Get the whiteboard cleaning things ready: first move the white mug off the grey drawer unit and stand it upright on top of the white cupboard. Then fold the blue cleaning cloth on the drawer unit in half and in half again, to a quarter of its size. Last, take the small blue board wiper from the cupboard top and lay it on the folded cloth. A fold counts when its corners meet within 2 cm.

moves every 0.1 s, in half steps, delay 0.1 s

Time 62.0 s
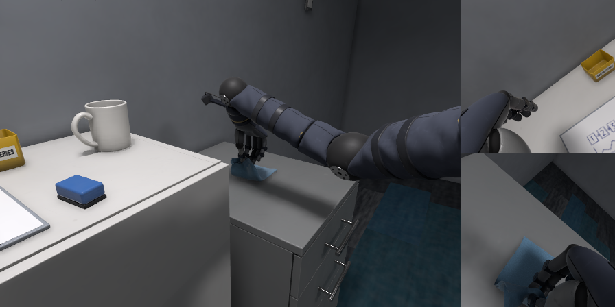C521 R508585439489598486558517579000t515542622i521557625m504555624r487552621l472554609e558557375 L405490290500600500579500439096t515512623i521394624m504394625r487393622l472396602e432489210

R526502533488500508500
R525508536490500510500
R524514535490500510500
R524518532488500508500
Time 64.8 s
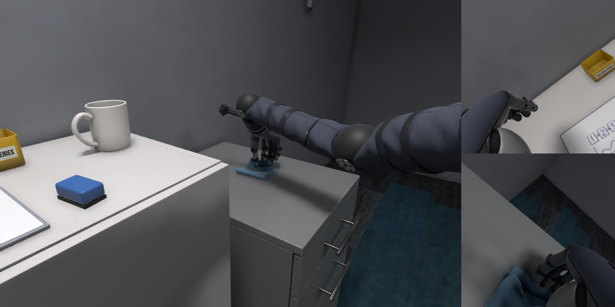C521 R522594457499600498559502581035t515522624i521572625m504572625r487573621l472574609e561555378 L405490290500600500579500439096t515512623i521394624m504394625r487393622l472396602e432489210

R502498503513500491500t500494500i500506500m500506500r500505500l500506500
R502496503512500492500t500496500i500503500m500504500l500504500
R504498502512500492500t500495500i500505500m500505500r500505500l500505500
R502496503513500491500
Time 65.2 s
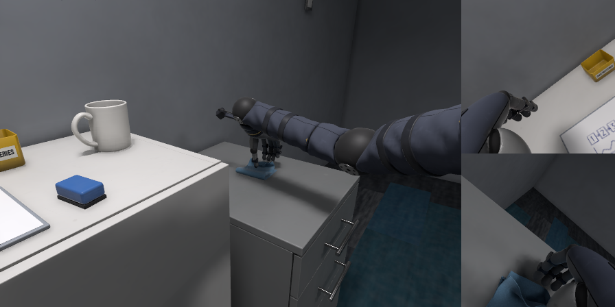C521 R522594458505600506559492581046t515516624i521577625m504577625r487577621l472580609e562556377 L405490290500600500579500439096t515512623i521394624m504394625r487393622l472396602e432489210

hold
R500500500
hold
hold
R502482499t500505500i500496500m500496500r500496500l500497500
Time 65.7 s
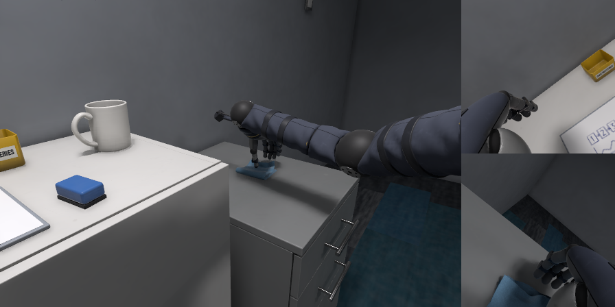C521 R523594459508599511558486580051t515514624i521580625m504580625r487581621l472582609e562557377 L405490290500600500579500439096t515512623i521394624m504394625r487393622l472396602e432489210

R501464497500502500500t500510500i500491500m500491500r500491500l500492500
R500464490500508500500t500513500i500488500m500488500r500488500l500489500
R499474484500514500500t500511500i500488500m500488500r500488500l501489500
R497486478500518500500t500510500i500489500m500489500r500489500l501489500
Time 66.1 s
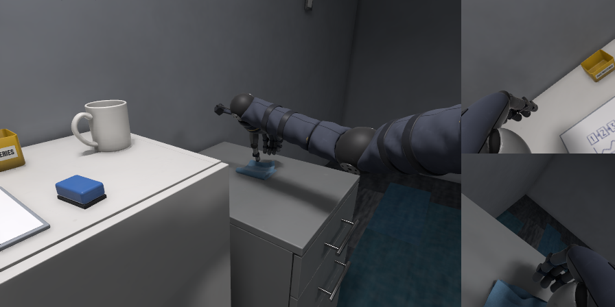C521 R523588457508599511561486578030t515525624i521570625m504570625r487570622l472573609e562555377 L405490290500600500579500439096t515512623i521394624m504394625r487393622l472396602e432489210

R499494474498520501500t500501500i500499500m500499500r500494500l500494500
R499498474498520501500t501506498i500497499m500498499r500496500l500495500
R499498474498520501500t500501500i500499500m500499500
R498498477498518501500t500504500i500496500m500497500
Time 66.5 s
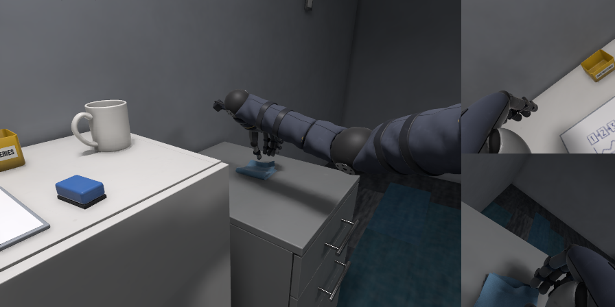C521 R523586452509599509572487568017t515532623i521563625m504564625r487562622l472564610e559555376 L405490290500600500579500439096t515512623i521394624m504394625r487393622l472396602e432489210

R499498481500514500500t500507498i500495499m500497499
R499500488499508498500t500499500i501500500m500499500
Rt500503499i500498500m500499500
Rt500497502i500501501
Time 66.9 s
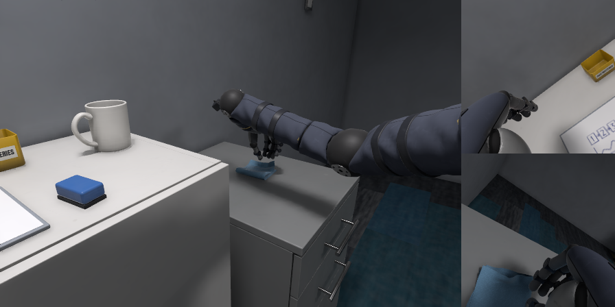C521 R522586449509599508578488561009t515536623i521559624m504561624r487561622l473563610e558556376 L405490290500600500579500439096t515512623i521394624m504394625r487393622l472396602e432489210

Rt500501500i500499500
R500500500t500497501i500501500m500501500
R500512500499500503500t500499500m500500501
R501528502
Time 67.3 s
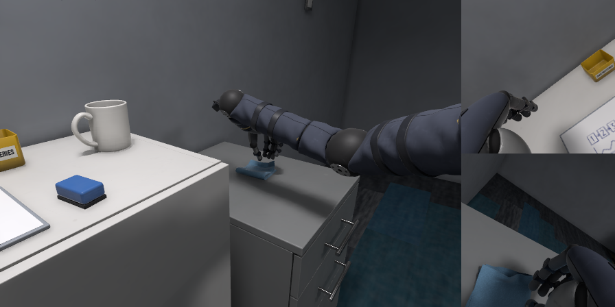C521 R522587449509599507578488561012t515534624i521560625m504561625r487561622l473563610e557556376 L405490290500600500579500439096t515512623i521394624m504394625r487393622l472396602e432489210

R501538502498500501500
R500540500498500501500
R500534500
R500522500
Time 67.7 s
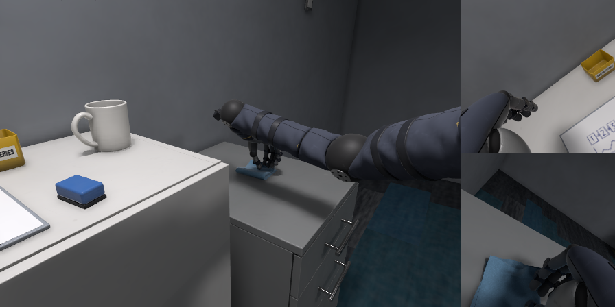C521 R522594449508599506578490561012t515534624i521561625m504561626r487561622l473563610e557558375 L405490290500600500579500439096t515512623i521394624m504394625r487393622l472396602e432489210

R500516500
R500514500t500497500i500502500m500502499r500503500l500503500
R503508501498500501500
R504502502498500504500t500495500i500504500m500505500r500504500l500505500
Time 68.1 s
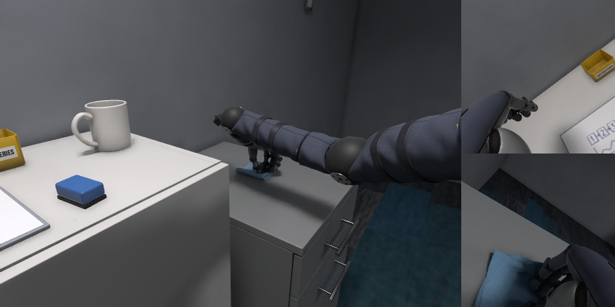C521 R522598449508599506578490561014t515533624i521562625m504561625r487562622l473564610e557559374 L405490290500600500579500439096t515512623i521394624m504394625r487393622l472396602e432489210

R505502504498500504500t500494501r500503500
R505502504497500502500t500492501i500505500m500505500r500504500l500504500
R505502504497500502500t500492501l500503500
R505502504t500492500i500504500m500504500r500504500l500504500
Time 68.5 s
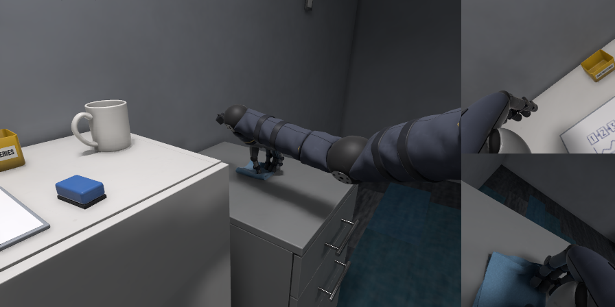C521 R523598450505600504579493562026t515527624i521567625m504567625r487567622l472570610e558559374 L405490290500600500579500439096t515512623i521394624m504394625r487393622l472396602e432489210

R505502504499500503500t500491500i500504500m500503500r500504500l500504500
R506502505t500491500i500504500m500504500r500504500l500504500
R506502505498500501500t500491500i500504500m500504500r500504500l500504500
R505502504t500491500i500505500m500505500r500505500l500505500
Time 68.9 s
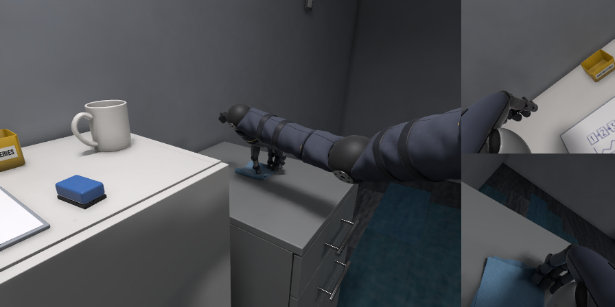C521 R525598451504600503579495562038t515519624i521572625m504572625r487572622l472575610e559559375 L405490290500600500579500439096t515512623i521394624m504394625r487393622l472396602e432489210

R504502502498500501500t500492500m500504500
R505502504t500492500i500505500m500506500r500505500l500505500
R505502504498500501500
R505502504t500494500i500505500m500505500r500505500l500505500
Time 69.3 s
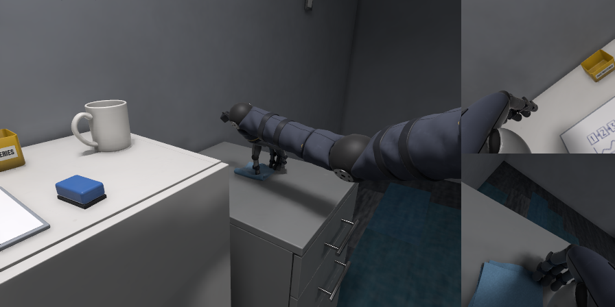C521 R526598451503600502579497562053t515510624i521578625m504578625r487578622l472581610e559558375 L405490290500600500579500439096t515512623i521394624m504394625r487393622l472396602e432489210

R505502504
R505502504500500500500t500495500i500505500m500505500r500505500l500504499
R504502502
R504502502l500502500
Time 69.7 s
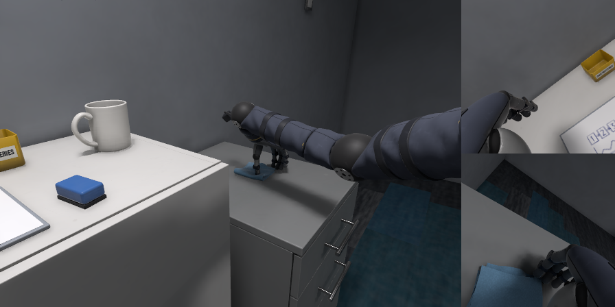C521 R527598452502600502579497562062t515506624i521583625m504583625r487584622l472585609e560558375 L405490290500600500579500439096t515512623i521394624m504394625r487393622l472396602e432489210

R502502503500500500500t500500501
Rt500501501
Ri500499500r500498500l500497500
Rt501509500i500496500m500498500r500494500l500494500
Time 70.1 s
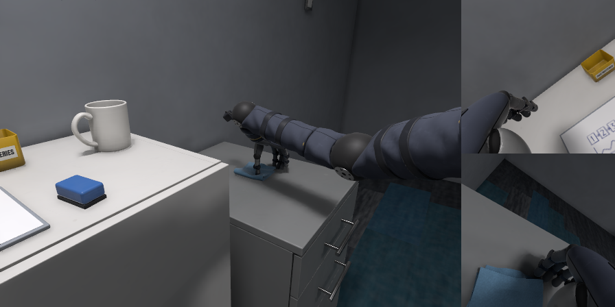C521 R527598452502600501579498562064t515505625i521583625m504584625r487584622l472585609e560558375 L405490290500600500579500439096t515512623i521394624m504394625r487393622l472396602e432489210

R500498500t501515499i500493500m500497500
R500484500t501517499i500493500m500496500
R499464498t500512499i500495500r500498500l500499500
R494446492500494500500t500499501i500503501m500502501r500504500l500504500e516486509
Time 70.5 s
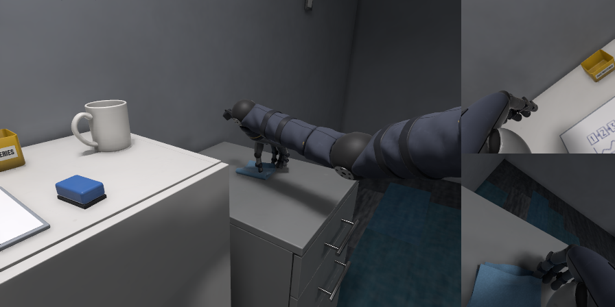C521 R527596452502600501579498562044t516520624i521576625m504581625r487578622l472580609e560557376 L405490290500600500579500439096t515512623i521394624m504394625r487393622l472396602e432489210

R489440484500484500500t499483502i500515501m500512501r500513501l500512498
R482446474500474500500t499475501i500521500m500517500r500518500l501515497
R476458465498468501500t500480499i500516499m500514499r500515499
R474462462498464501500i500508499m500507499
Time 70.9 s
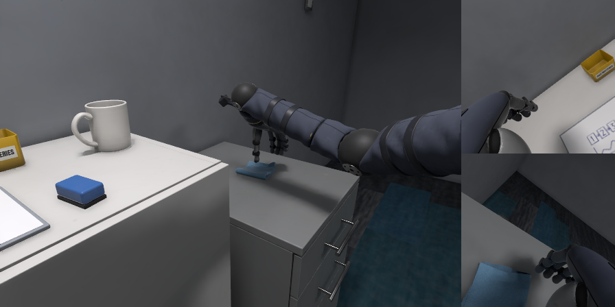C521 R524584448502600502569497572077t515502626i521593626m504594626r487593622l472595607e564556377 L405490290500600500579500438096t515512623i521394624m504394625r487393622l472396602e432489210

R474462462500462500500l500503499
R474464462499464498500
R473464461497464499500t500499500
R473464461498464501500
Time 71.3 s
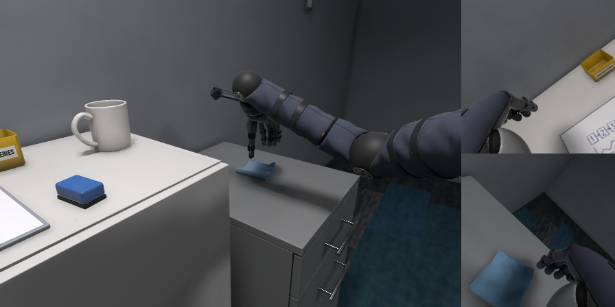C521 R517575438502600502543498590088t515496624i521598625m504598625r487598621l473597606e570558377 L405490290500600500579500439096t515512623i521394624m504394625r487393622l472396602e432489210

R472464463498464501500
R472462463498464501500
R471462462498464501500
R473462461500464500500
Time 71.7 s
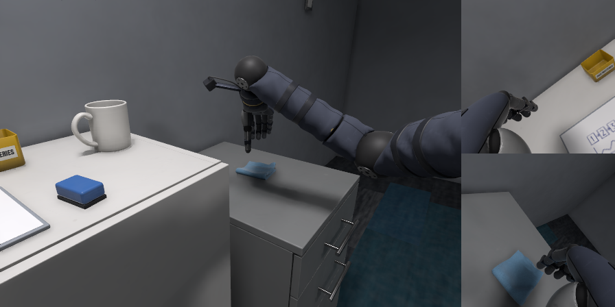C521 R511568431501600502520498598088t515495624i521598625m504598625r487598621l473597606e572558378 L405490290500600500579500439096t515512623i521394624m504394625r487393622l472396602e432489210

R474462462500462500500
R474462462498462501500e503486508
R471464462497464499500e500486507
R473464461497464499500
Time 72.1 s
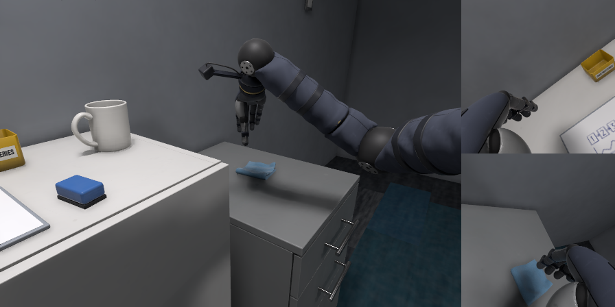C521 R506559422500600501492499600088t515495624i521598625m504598625r487599621l473597606e573556379 L405490290500600500579500439096t515512623i521394624m504394625r487393622l472396602e432489210

R473464461498464501500
R473466461500464500500
R471466462500464500500
R470468460498464501500
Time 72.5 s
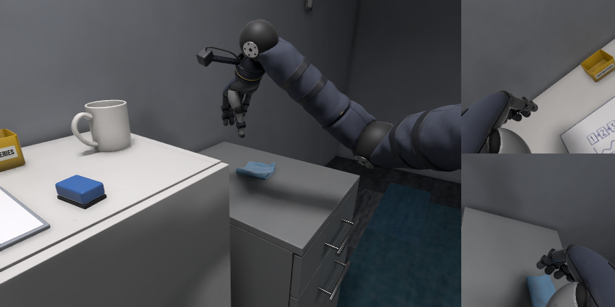C521 R499552414501600501465499594088t515495624i521598625m504598625r487599621l473597606e571553380 L405490290500600500579500439096t515512623i521394624m504394625r487393622l472396602e432489210

R470472460498464501500
R472474459498464501500e489484505
R472474459498464501500e497474509
R469474456500464500500e498472511
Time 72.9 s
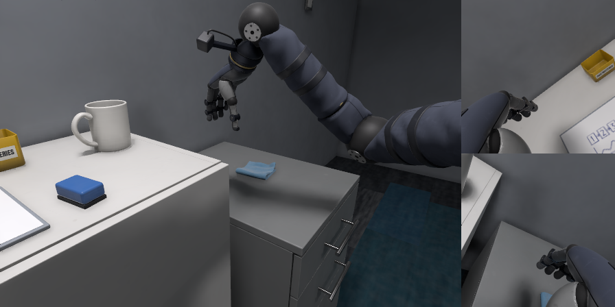C521 R492545404500600500438500578088t515495624i521598625m504598625r487599621l473597606e568549381 L405490290500600500579500439096t515512623i521394624m504394625r487393622l472396602e432489210

R466476451500466500500e492470510
R455476439498474501500e478466508
R445476424498484501500e462464505
R439480416500486500500e452462501
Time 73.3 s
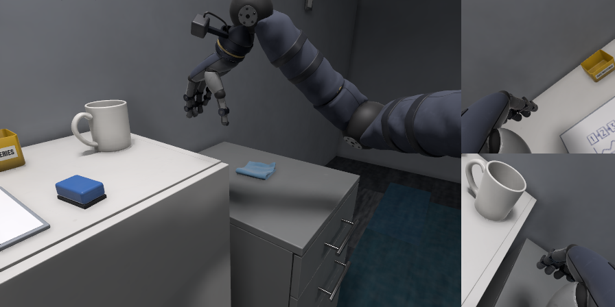C521 R484540392500600500424500565088t515495624i521598625m504598625r487599621l473597606e565544382 L405490290500600500579500439096t515512623i521394624m504394625r487393622l472396602e432489210

R438484414500486500500e446468496
R438490414498488501500e447468493
R438496414498488501500e443474488
R438498414498486501500e435486480
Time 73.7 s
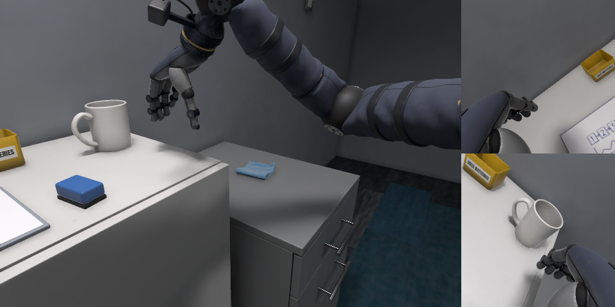C521 R470537373500600500418500558088t515495624i521598625m504598625r487599621l473597606e554536382 L405490290500600500579500439096t515512623i521394624m504394625r487393622l472396602e432489210

R438498414500486500500e429496471
R438498414500488500500
R439500416500488500500
R443504421
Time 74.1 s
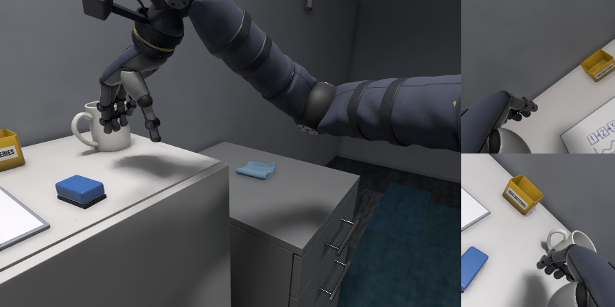C521 R456537354501600500413500549088t515495624i521598625m504598625r487599621l473597606e538534376 L405490290500600500579500439096t515512623i521394624m504394625r487393622l472396602e432489210

R448506429499496503500
R460506445
R472504463
R486502483
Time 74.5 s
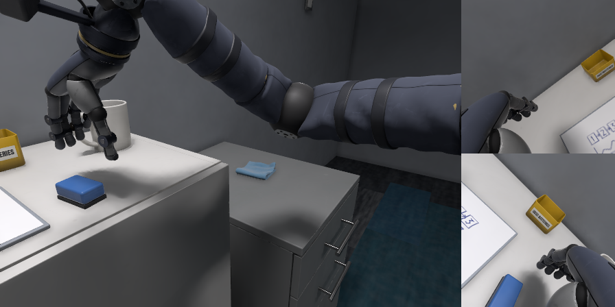C521 R446538340500600500411500546088t515495624i521598625m504598625r487599621l473597606e525533367 L405490290500600500579500439096t515512623i521394624m504394625r487393622l472396602e432489210

R497500495
hold
hold
R497514495
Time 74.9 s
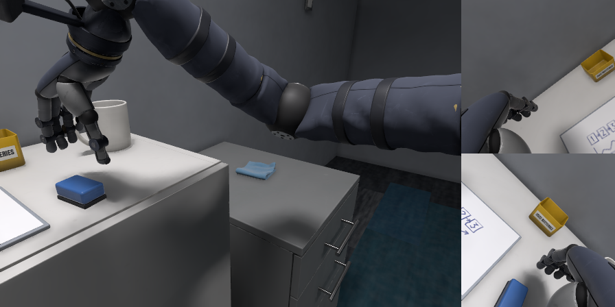C521 R445538339500600500411500546088t515495624i521598625m504598625r487599621l473597606e524533366 L405490290500600500579500439096t515512623i521394624m504394625r487393622l472396602e432489210

R495532489500502500500
R495546486
R495550489
R497544495
